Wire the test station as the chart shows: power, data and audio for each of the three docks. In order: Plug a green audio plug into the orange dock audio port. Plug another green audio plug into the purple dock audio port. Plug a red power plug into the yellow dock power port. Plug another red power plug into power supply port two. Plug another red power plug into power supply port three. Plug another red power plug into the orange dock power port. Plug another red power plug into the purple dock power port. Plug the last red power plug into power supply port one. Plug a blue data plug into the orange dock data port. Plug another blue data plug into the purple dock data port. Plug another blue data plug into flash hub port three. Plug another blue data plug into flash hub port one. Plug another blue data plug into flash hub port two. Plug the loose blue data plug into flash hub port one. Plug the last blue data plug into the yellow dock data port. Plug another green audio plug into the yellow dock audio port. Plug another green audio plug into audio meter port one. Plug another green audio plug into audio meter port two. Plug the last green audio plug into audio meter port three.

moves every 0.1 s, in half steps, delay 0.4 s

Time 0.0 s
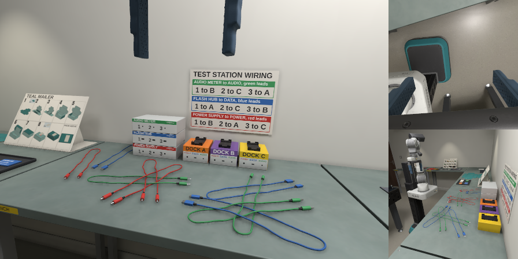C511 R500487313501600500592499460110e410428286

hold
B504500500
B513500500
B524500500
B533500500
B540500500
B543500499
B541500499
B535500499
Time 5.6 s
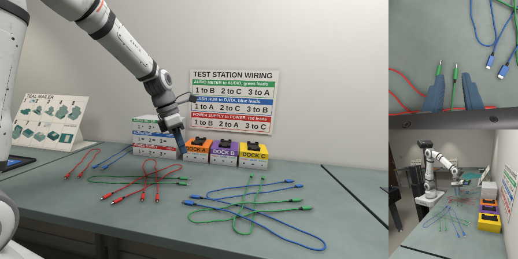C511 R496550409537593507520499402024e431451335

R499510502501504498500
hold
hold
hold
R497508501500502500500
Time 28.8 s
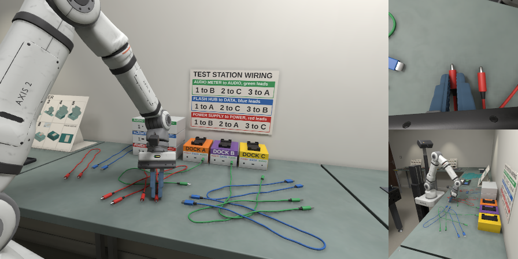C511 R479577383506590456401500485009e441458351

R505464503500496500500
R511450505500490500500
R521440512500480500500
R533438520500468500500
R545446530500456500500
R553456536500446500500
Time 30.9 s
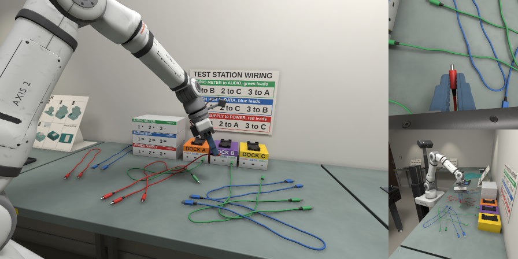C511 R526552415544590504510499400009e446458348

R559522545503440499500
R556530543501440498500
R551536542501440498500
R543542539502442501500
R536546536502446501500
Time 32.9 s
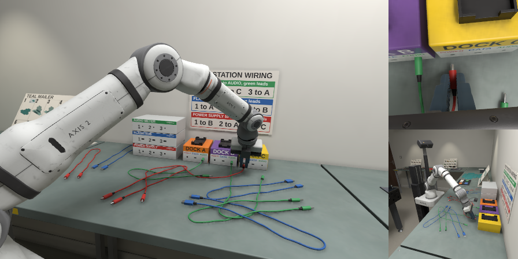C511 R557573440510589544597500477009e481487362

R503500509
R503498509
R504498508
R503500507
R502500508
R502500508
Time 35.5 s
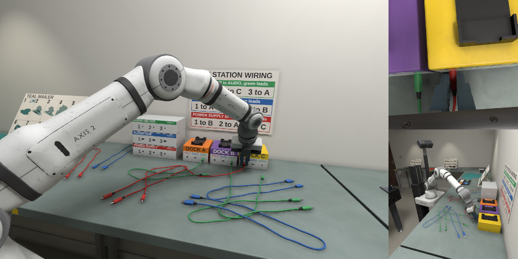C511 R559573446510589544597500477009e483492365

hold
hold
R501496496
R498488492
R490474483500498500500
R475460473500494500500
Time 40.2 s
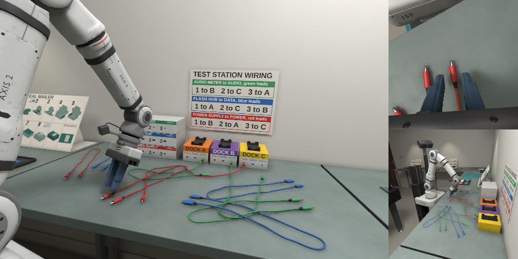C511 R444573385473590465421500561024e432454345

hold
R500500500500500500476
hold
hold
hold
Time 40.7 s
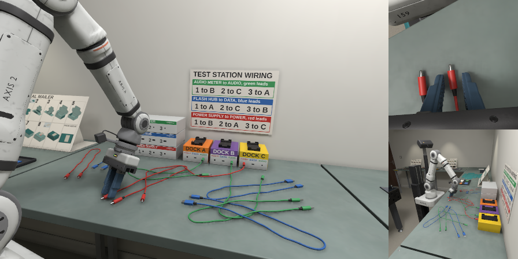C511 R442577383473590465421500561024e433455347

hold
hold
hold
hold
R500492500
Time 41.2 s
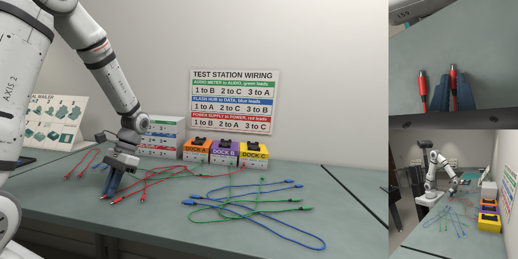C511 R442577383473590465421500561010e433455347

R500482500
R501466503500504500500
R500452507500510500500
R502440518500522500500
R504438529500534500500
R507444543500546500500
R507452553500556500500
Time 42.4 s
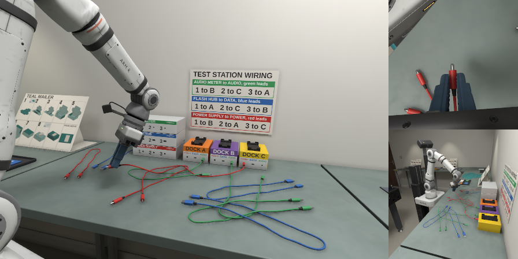C511 R444557395462590480454500589010e430452338

R513494574502562501500
R513498574502564501500
R513498574500564500500
R513502574501562498500
R513506574501562498500
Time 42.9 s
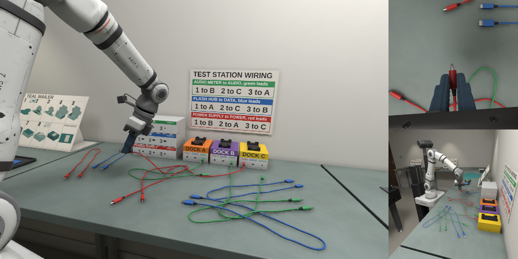C511 R447552415457590505511500599010e433453340

R511512573500562500500
R512516571500562500500
R515520571501562498500
R514524568499562497500
R512532564498562499500
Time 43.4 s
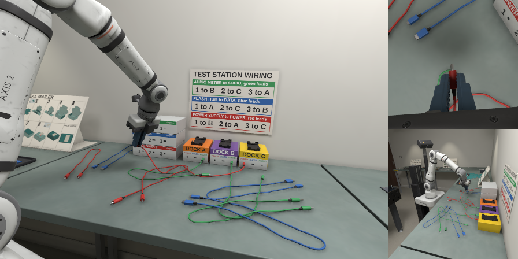C511 R450553435467590528565500576010e434454344

R512538561500562500500
R512544554501562498500
R510548543499558497500
R507544532501548498500
R505536521501538498500
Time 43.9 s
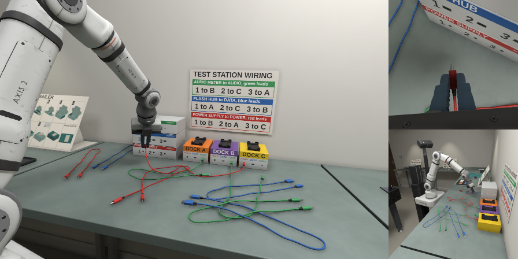C511 R454560454488590541596501526010e433457353

R502524511500526500500
R501514506500514500500
R502506501
hold
hold
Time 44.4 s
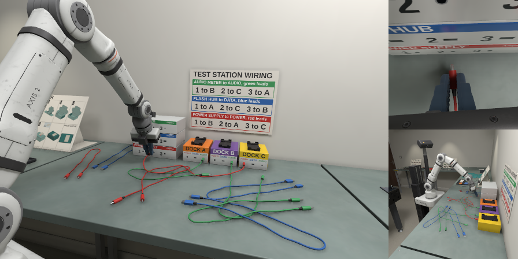C511 R456571463508590543598500481010e432463364

R501500503
R501500506
R502500508
R502500511
R502500511
R503500509
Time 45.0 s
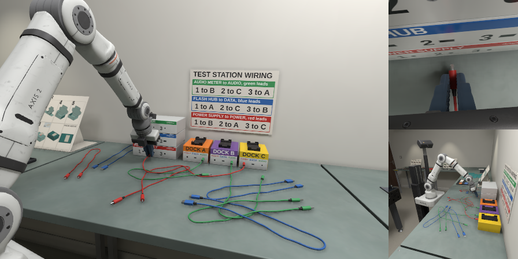C511 R457572464509590543597500478010e432464366

R503498509
R503498509
R500500510
R502500508
R502500511
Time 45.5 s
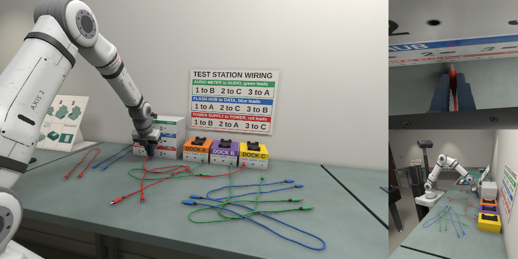C511 R457572466509590543598500478010e432465368

R503500514
R504500515
R505500518
R504500519
R504502522
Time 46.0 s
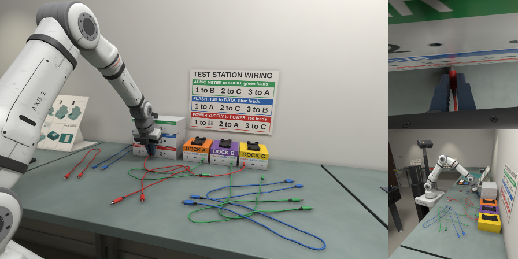C511 R458572468509590542597500478010e432466369

R504500519
hold
R504500515
R502500511
R503500507
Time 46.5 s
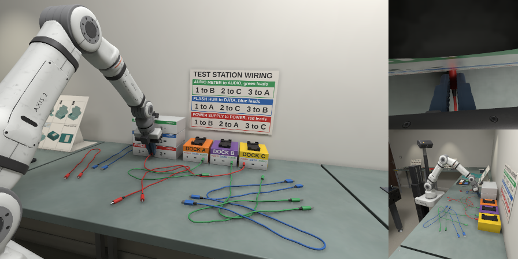C511 R458572470509591541597500478010e433467371

R501500503
hold
hold
R500500500500500500500
hold
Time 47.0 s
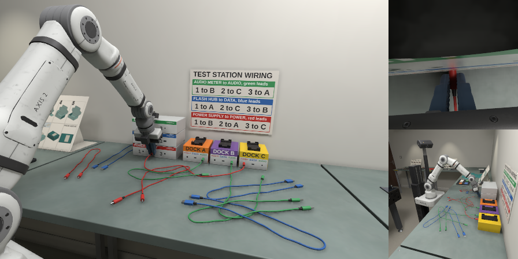C511 R458572470509591541597500478010e433467370

hold
hold
R500500500500500500511
hold
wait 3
R499494497
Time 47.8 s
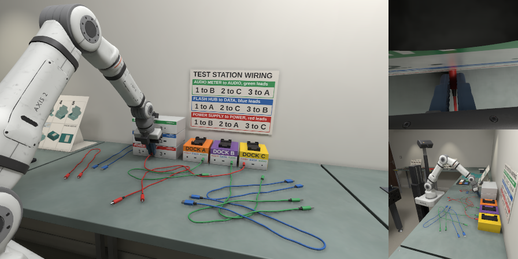C511 R458572470509590542597500478014e433467370

R499488494503500499500
R499478487503502499500
R500468478500508500503
R501462467500520500500
R502462458500532500500
R505466450500544500500
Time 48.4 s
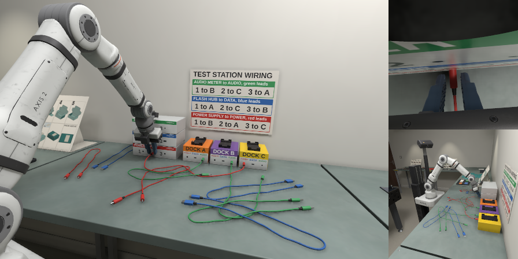C511 R458571469509590543597500478021e432466369

R508472445498554499500
R510478442498560499500
R512482440501562498500
R513488439501562498500
R510490439500562500500
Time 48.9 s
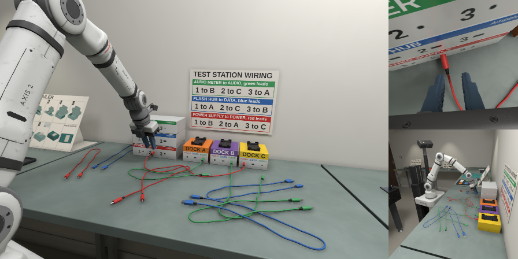C511 R458562460519590540590501456024e429460359

R510492439498562499500
R511494437498562499500
R509496436500562500500
R509498436500562500500
R509498436498562499500
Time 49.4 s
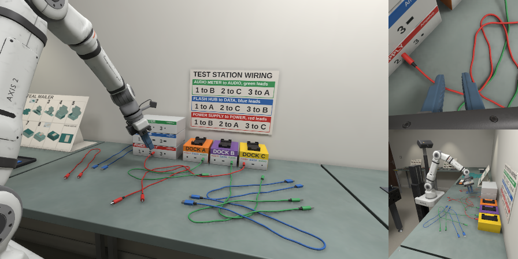C511 R461557443538590524552501414024e425456351

R508498438498562499500
R508500438498562499500
R509502436500562500500
R509502436500560500500
R508500438498560499500
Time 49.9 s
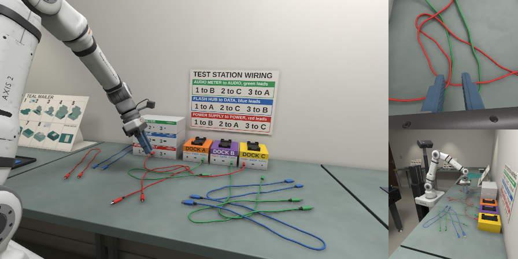C511 R464556426544590499496501400024e424454348

R507502440498562499500
R507506440497562501500
R508506438499560502500
R507508440500560500500
R506510441498560499500
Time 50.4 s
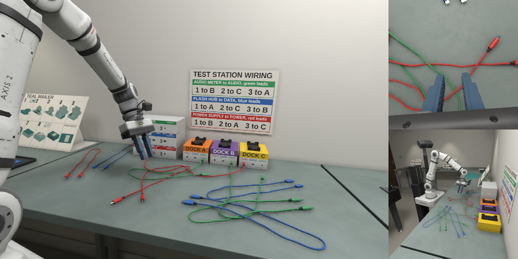C511 R466556409537589474441501419024e426454347

R505512446498558499500
R505516457498550499500
R504516469500538500500
R502516482500524500500
R500512490500514500500
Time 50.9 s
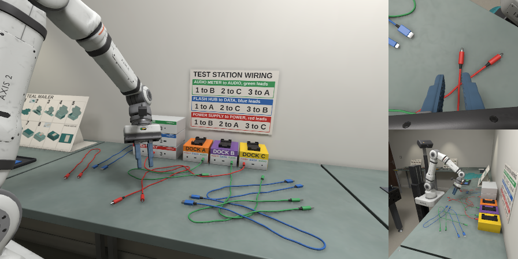C511 R468559392516589458406500465024e430454345

R499506497
R500502500
hold
hold
R499508502500494500500
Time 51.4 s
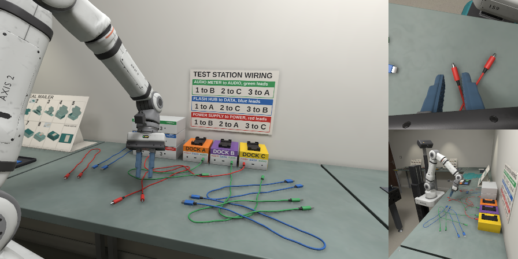C511 R469563385502589455400500496024e434454344

R495520504500486500500
R493536503500476500500
R491546499502472501500
R494546491502478501500
R500540486502488501500
R503528488
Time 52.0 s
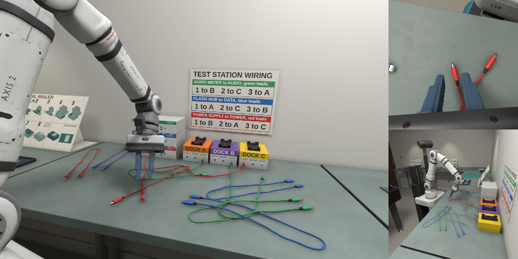C511 R469565385504589455400500492024e434455346

R501516491500498500500
hold
hold
R501500498501500498476
hold
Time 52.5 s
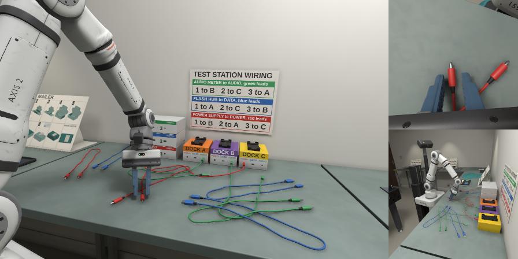C511 R468576383510590457403500476024e435456349

R500498500500500500500
hold
hold
R500500500
hold
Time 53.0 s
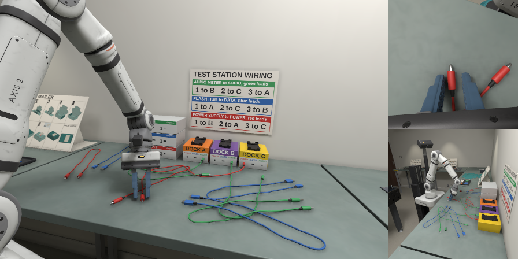C511 R468577382511590457403500475024e435456350

hold
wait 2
R500492500
R500484500
R501468503500496500500
R500452507500492500500
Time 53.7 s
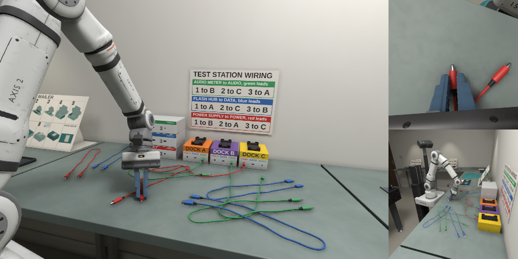C511 R468577382511589457403500475010e435456350

R500442517500480500500
R501440527500466500500
R502444540500452500500
R504452551500444500500
R504462558500440500500
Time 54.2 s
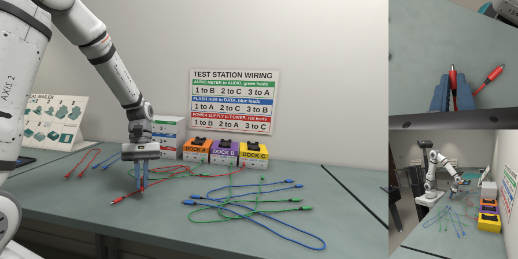C511 R468569384513590458404500471010e432454345

R504472565500438500500
R503478567500438500500
R503484570500440500500
R502488572500440500500
R501492573500438500500
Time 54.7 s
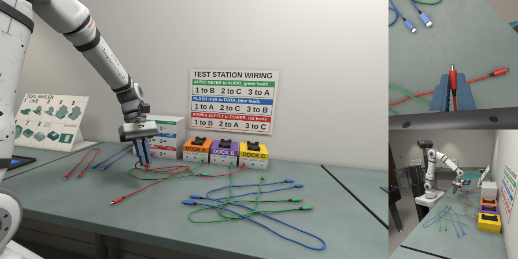C511 R469555397532590469430500429010e427452340

R501496573500438500500
R501500573502438501500
R501504573502438501500
R501506573502440501500
R502510572502440501500
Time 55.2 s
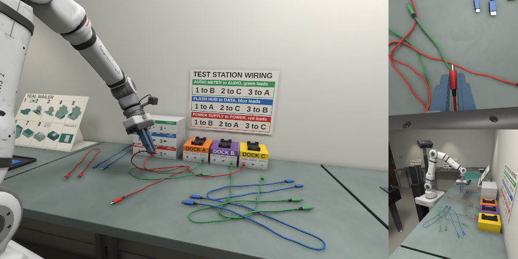C511 R469552416544589491481499402010e425452342

R501514570502438501500
R499518569503438499500
R500524568501438498500
R499532565500438500500
R500538560502438501500
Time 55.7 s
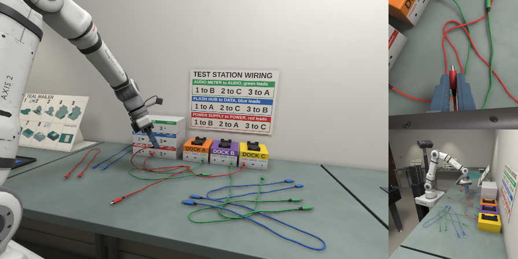C511 R469554436541590517538500408010e426454347

R500544550502440501500
R501546542502444501500
R500542532502452501500
R501534523502462501500
R501522513500474500500
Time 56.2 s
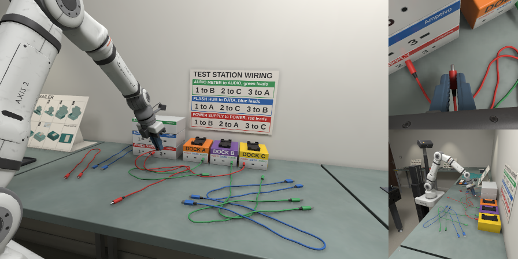C511 R469562454526589537583499444010e430458356

R501516506500486500500
hold
hold
hold
hold
